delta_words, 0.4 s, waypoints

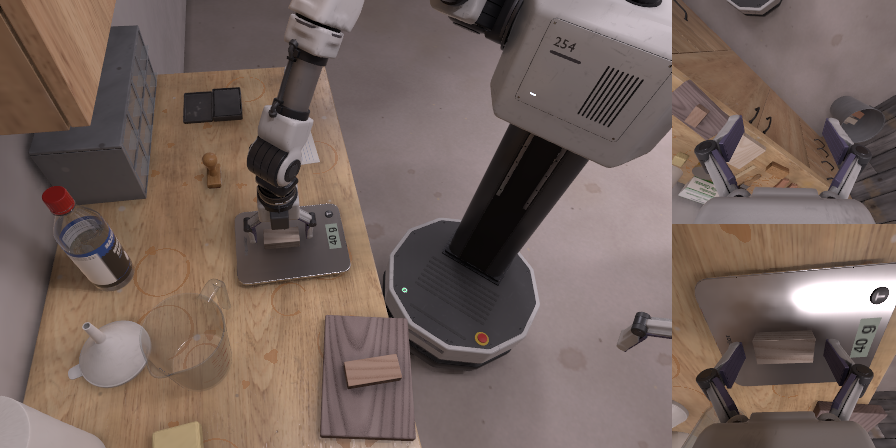R -69 731 477, 0 100 0, 99 0 14, 96. L 427 508 159, 0 100 0, 82 0 -58, 96. Camera 764, 4 82 57, 100 -5 0

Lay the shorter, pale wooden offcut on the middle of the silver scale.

R right 13 up 68 away 13 tipaway 0 L tipaway 0
